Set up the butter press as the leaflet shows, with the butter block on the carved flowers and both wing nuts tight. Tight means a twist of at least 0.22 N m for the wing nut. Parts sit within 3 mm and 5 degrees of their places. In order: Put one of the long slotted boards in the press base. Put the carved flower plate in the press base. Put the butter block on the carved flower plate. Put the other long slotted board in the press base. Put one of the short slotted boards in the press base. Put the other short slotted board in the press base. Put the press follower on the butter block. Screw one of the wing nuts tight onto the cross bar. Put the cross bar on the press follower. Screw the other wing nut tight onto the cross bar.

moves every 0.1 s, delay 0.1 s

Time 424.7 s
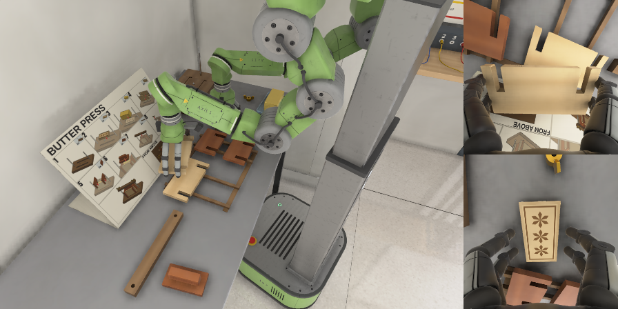C546 R492696484500600501600500495082t518451647i518549647m482549647r482451647e568626484 L455681424499600500492499400126t518586638i518412637m482412638r482587638e528635405

hold
hold
R501499500
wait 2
Rt500505500i500496500m500496500r500504500
hold
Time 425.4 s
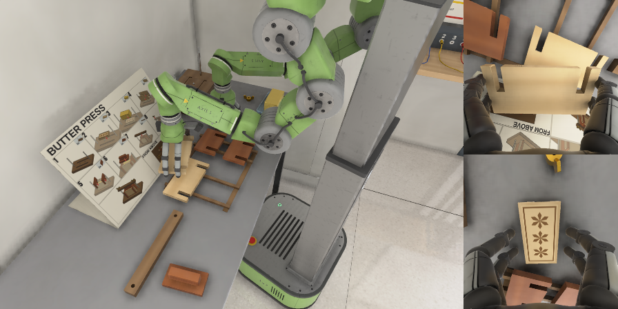C546 R492696485500600501600500495080t518452647i518548647m482548647r482452647e569626484 L455681424499600500492499400126t518586638i518412637m482412638r482587638e528635405

Ri500496500m500496500r500504500
Rt500502500i500495500m500495500r500505500
Ri500495500m500495500r500505500
Rt500502500i500495500m500495500r500505500
